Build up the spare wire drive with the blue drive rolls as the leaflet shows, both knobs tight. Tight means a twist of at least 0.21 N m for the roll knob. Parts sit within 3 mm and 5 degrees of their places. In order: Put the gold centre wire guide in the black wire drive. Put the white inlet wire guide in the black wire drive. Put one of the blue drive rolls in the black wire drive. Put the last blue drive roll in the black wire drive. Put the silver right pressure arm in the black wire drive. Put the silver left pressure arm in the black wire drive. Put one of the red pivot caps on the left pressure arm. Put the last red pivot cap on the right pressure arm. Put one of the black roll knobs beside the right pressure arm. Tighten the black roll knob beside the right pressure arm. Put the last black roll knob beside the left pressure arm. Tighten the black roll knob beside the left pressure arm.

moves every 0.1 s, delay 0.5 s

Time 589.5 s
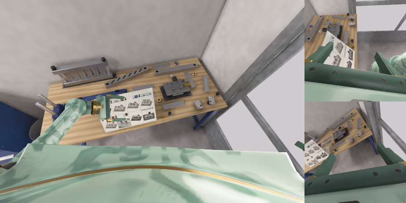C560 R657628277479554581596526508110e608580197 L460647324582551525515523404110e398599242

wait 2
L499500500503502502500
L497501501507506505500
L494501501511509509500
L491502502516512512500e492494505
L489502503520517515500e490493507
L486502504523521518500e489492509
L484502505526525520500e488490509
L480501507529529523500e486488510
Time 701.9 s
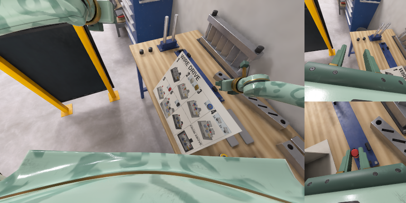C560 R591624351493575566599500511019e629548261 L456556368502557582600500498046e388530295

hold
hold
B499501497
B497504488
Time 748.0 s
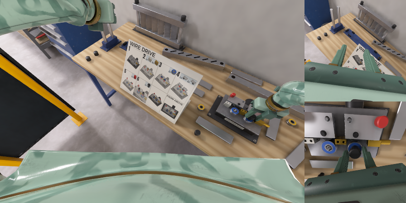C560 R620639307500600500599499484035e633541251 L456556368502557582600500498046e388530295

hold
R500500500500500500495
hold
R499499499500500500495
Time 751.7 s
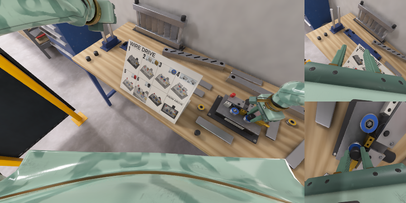C560 R619639308500600500501500600027e633540252 L456556368502557582600500498046e388530295

hold
hold
hold
hold
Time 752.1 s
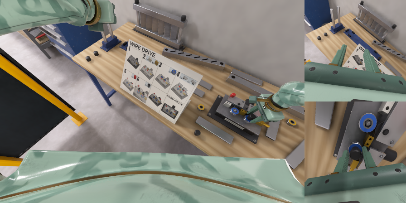C560 R619639307500600500502500600041e633540251 L456556368502557582600500498046e388530295

R500483500
R497467499500499500500
R482472495500492500500
R466486492500485500500
R458497491500482500500
R456504491499481500506e497501514
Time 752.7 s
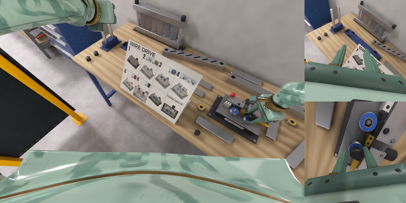C560 R619636307500600500502500600041e633539250 L456556368502557582600500498046e388530295

R455508490499481500500
R456509490500481501500
R456510490500481501500
R457511490500481500500
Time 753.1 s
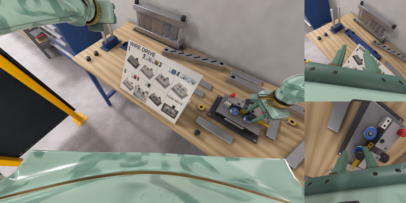C560 R607629305501600501484499599041e634538248 L456556368502557582600500498046e388530295

R456513490500481500500
R456515490500481501500
R456517490500481501500
R458519490500482500500e477518532
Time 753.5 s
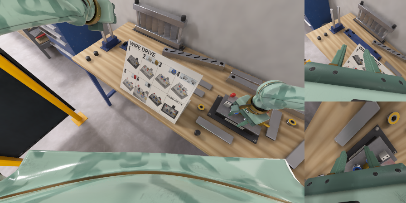C560 R588632300500600501456500590047e632540257 L456556368502557582600500498046e388530295

R464522491500485500500
R472523494500488500500
R485515496500493501500
R495504498
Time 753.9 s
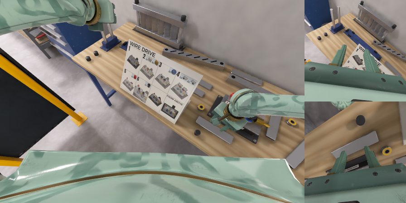C560 R569639296500600500432500573047e625547269 L456556368502557582600500498046e388530295

hold
R500499500500500500500
hold
R500502500
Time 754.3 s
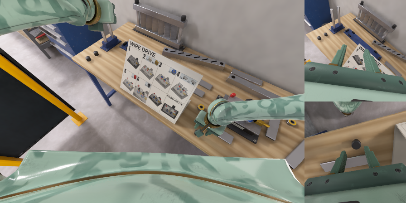C560 R557648293500600500420500560047e616555278 L456556368502557582600500498046e388530295

R501511500
R501521500
R500522500
R499517500
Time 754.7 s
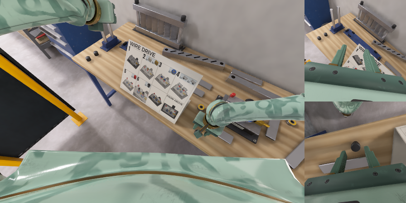C560 R556648293500600500420500559047e616555278 L456556368502557582600500498046e388530295

R499509499
R500503499
hold
R501499500500500500460
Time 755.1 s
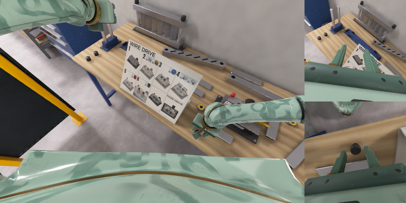C560 R557655293500600500420500559047e614559279 L456556368502557582600500498046e388530295

R500499500500500500460
R500499500500500500471
R500500499
hold
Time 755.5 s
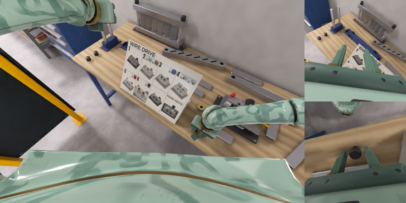C560 R556658293500600500420500559047e613560279 L456556368502557582600500498046e388530295

hold
hold
R500489500
R502478501
R514471508500496500500e513476496
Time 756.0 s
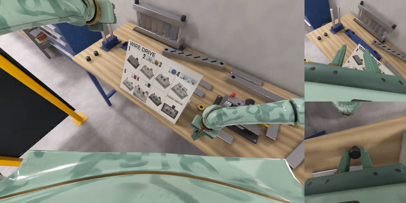C560 R557658293500600500420500559026e613560278 L456556368502557582600500498046e388530295

R527469516500492500500
R535471521500489500500
R539476523499488499500
R540479524499488499500
R540481524500488500500
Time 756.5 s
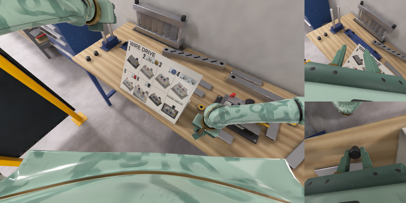C560 R558652294500600500419500559026e617554277 L456556368502557582600500498046e388530295

R541483525500488500500
R543484525500487499500
R543487525500487499500
R542491525500487500500
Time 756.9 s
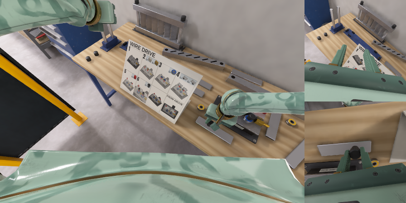C560 R571641302500600500411500546026e623546272 L456556368502557582600500498046e388530295

R536499522500489500500
R528506516500491499500
R515505509501495499500
hold
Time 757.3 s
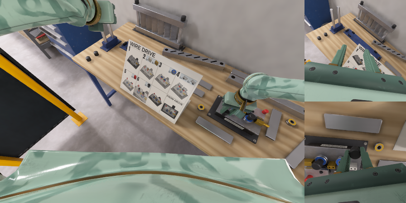C560 R591633314500600500404500527026e628540265 L456556368502557582600500498046e388530295

R500500499
hold
R499501498
R498502489
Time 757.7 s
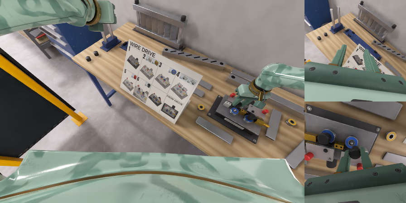C560 R606633323499600500401500512026e627540266 L456556368502557582600500498046e388530295

R496504481
R497504486500500501500
R500503496
R501504501
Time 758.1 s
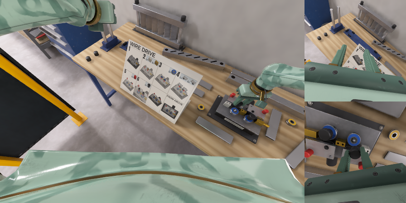C560 R606633323500600500401500512026e628541266 L456556368502557582600500498046e388530295

R500505502
R500506501
R500506500
R500504499
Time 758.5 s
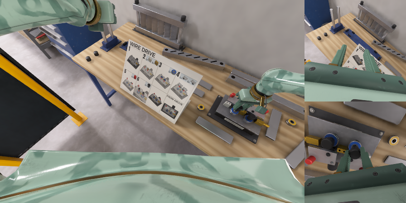C560 R605635318499600500401499512026e629541263 L456556368502557582600500498046e388530296

hold
R500501499
hold
R500501499500503500500
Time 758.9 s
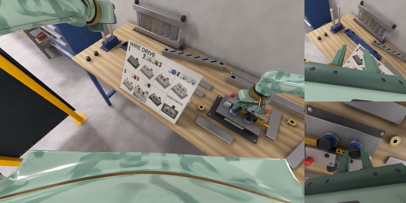C560 R605638319499600500401499512026e628542264 L456556368502557582600500498046e388530295

R500501499500521500500e499497504
R500500500500541500500
R500500500500550500500
R500500500500551500500
R500500500500551500500
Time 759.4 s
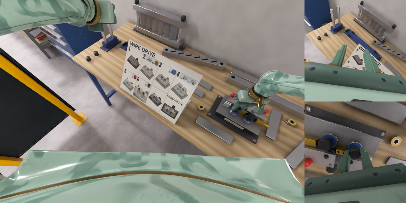C560 R605638319499600500401499512026e628542264 L456556368502557582600500498046e388530295

R499500500500551500500
R499500500500551500500
R499500500500550500500e499497503
R499500500500551500500
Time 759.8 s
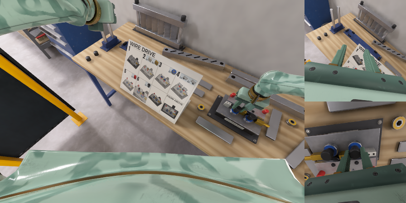C560 R605638319500600500425499566026e628541265 L456556368502557582600500498046e388530295

R499500501500548501500
R499500501500529501500
R499500501500510500500
hold
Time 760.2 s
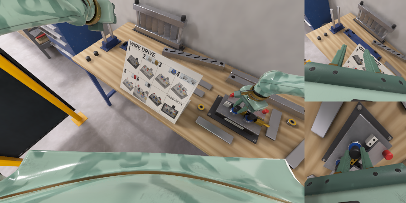C560 R605638319500600500493500600026e628540265 L456556368502557582600500498046e388530295

hold
R499500501500500500510
R499500501500500500509
hold
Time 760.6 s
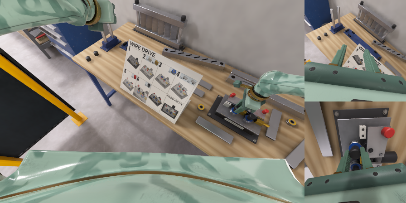C560 R605638319500600500546500589026e628540265 L456556368502557582600500498046e388530296

hold
R500499499500496500500
R500499499500477500500
R500499500500457500500
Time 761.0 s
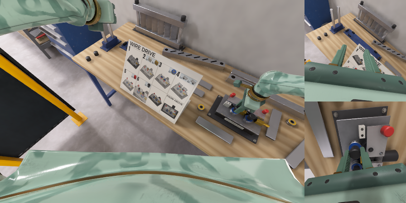C560 R605638319500600500547500588035e628540265 L456556368502557582600500498046e388530295

R500499500500449500500e500500500
R501500499500448500500
R500500500500447500500
R500500500500447500500
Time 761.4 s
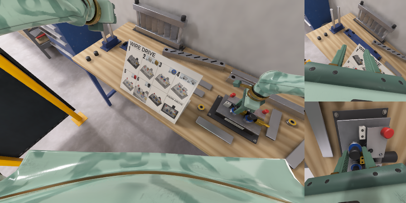C560 R605638319500600500540500591035e628540265 L456556368502557582600500498046e388530295

R500499499500448500500
R500499499500448500500e500499500
R500500500500448500500
R500500500500447500500
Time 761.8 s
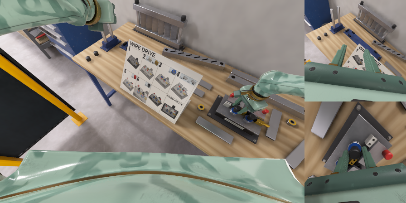C560 R605638319500600500456500590035e628541265 L456556368502557582600500498046e388530295

R500500499500447500500
R500499499500448500500
R500499500500448500500
R500500500500448500500e500499501
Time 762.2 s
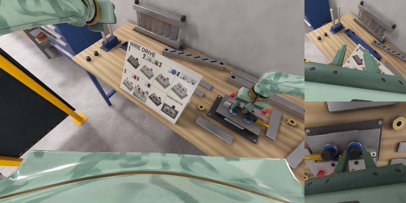C560 R605638319499600500405499531035e628541264 L456556368502557582600500498046e388530295

R500500500500447500500
R500499500500447500500
R500499499501447500500
R500500499501448500500
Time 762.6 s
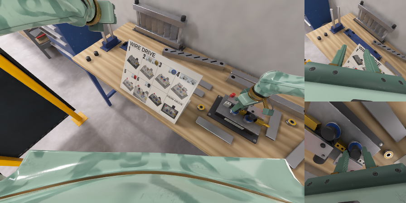C560 R605638319499600500411499453035e628543264 L456556368502557582600500498046e388530295

R500500500500448499500e499499502
R500500500500447499500
R500499500500448500500
R500499499500447500500
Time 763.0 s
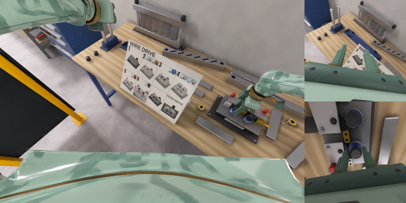C560 R605638319499600500472500404035e629542263 L456556368502557582600500498046e388530295

R500500499501447500500
R500500499500451500500
R500499500500470500500
R500500500500490500500
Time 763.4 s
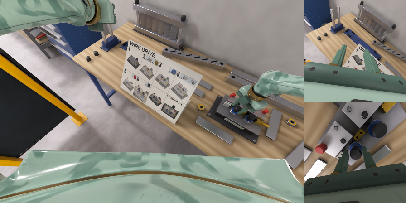C560 R605638319500600500549500413035e628543263 L456556368502557582600500498046e388530295

R500500500
R500500500500500500465
hold
hold
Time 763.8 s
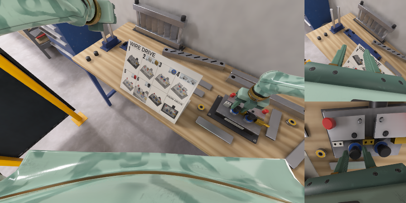C560 R605638319500600500592500462035e629544263 L456556368502557582600500498046e388530295

hold
R499499499500504500500
R499499499500522500500e500496501
R499499499500542500500
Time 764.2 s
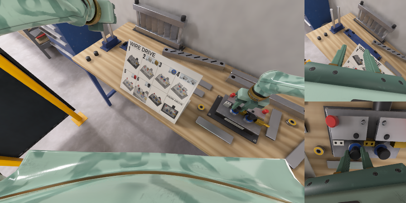C560 R605638319500600500593500463027e628544263 L456556368502557582600500498046e388530295

R499499499500551500500
R499499500500553500500
R499499500500553500500
R499499500500553500500e500497502
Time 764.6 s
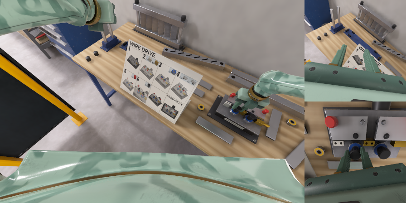C560 R605638319500600500587500450026e628543263 L456556368502557582600500498046e388530295

R499499500500553500500
R499499500500553500500
R499499501500553500500
R499499501500553500500
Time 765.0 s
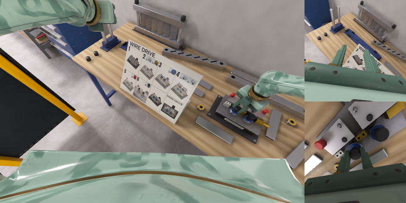C560 R605638319500600500526500403026e628543263 L456556368502557582600500498046e388530295

R499499501500552500500e499496503
R499499501500553500500
R499499502500553500500
R499499502500553500500
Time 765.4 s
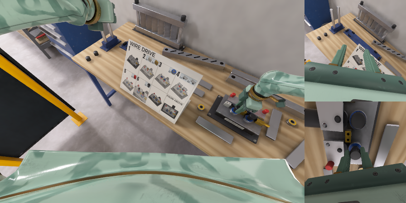C560 R605638318500600500448500415026e628542263 L456555368502557582600500498046e388530295

R500499502500553500500
R500499502500553500500
R500499502501553500500
R500499502501553500500e499496503
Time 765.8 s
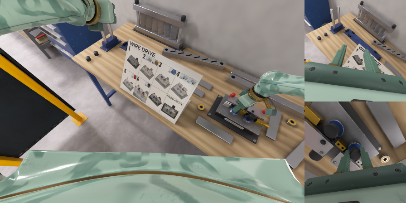C560 R605638318500600500403500478026e628541264 L456556368502557582600500498046e388530296

R501499502500553500500
R501499502500553500500
R501499502500553500500
R501499501500553500500
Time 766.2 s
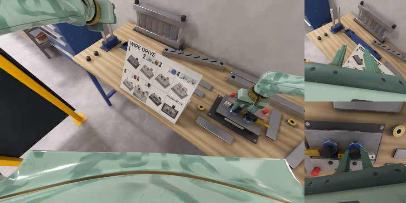C560 R605638318500600500416500555026e628542264 L456556368502557582600500498046e388530295

R501499501500553500500
R501499501500549500500e500497501
R501499501500531500500
hold
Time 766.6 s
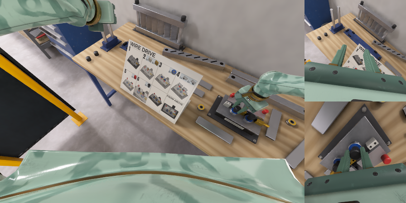C560 R605638319499600500481500598026e628541265 L456556368502557582600500498046e388530295

hold
R501499500500500500500
hold
hold
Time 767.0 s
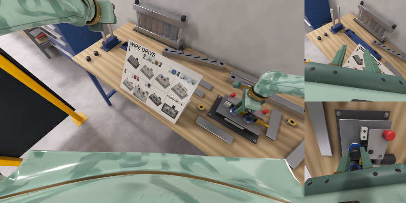C560 R605638319500600500545500589026e628540265 L456556368502557582600500498046e388530295

R501499500500500500510
R501499500500500500509
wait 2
R500500500500496500500
R500500500500477500500
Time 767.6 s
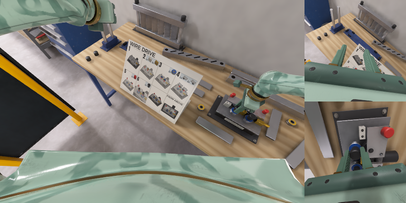C560 R605638319500600500547500588036e628540265 L456556368502557582600500498046e388530295

R500500499500457500500
R500499499500449500500
R500499500500448500500e500499500
R500500500500448500500
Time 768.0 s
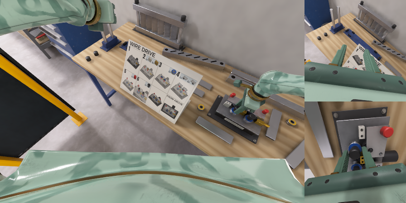C560 R605638319499600500545500589035e628540265 L456556368502557582600500498046e388530295

R500500500501447500500
R500500499500447500500
R500499499500448500500
R499499500500447500500e500499500
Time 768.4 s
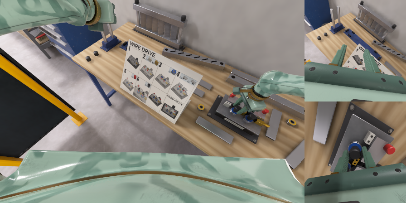C560 R605638319499600500475500597035e628541265 L456556368502557582600500498046e388530295

R499500500500447500500
R500500500500448500500
R500500499500447500500
R500499499501447500500
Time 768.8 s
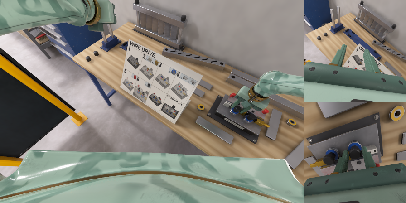C560 R605638319499600500413499550035e628542264 L456556368502557582600500498046e388530295

R500499500501448500500e500498501
R500500499500447499500
R500500500500447499500
R500500499500448500500
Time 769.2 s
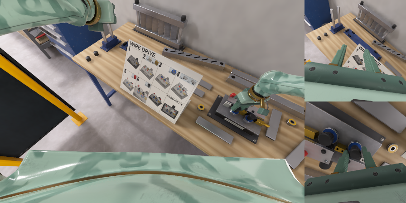C560 R605638319499600500404499472035e628542264 L456556368502557582600500498046e388530295

R501499500500448500500
R500499499500448500500
R500499500501447500500
R500500500501447500500e500499500
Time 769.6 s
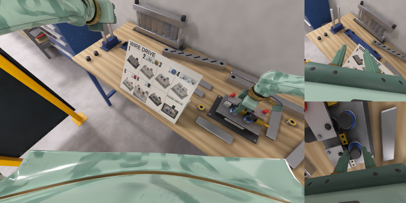C560 R605638319499600500454500411035e628542264 L456556368502557582600500498046e388530295

R500500500500448500500
R500499500500448500500
R500500499500451500500
R500500499501470500500
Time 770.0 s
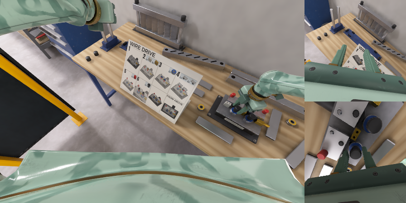C560 R605638319499600500532500405035e629543263 L456556368502557582600500498046e388530295

R500500500501489500500
R500499500
R500499500500500500465
hold
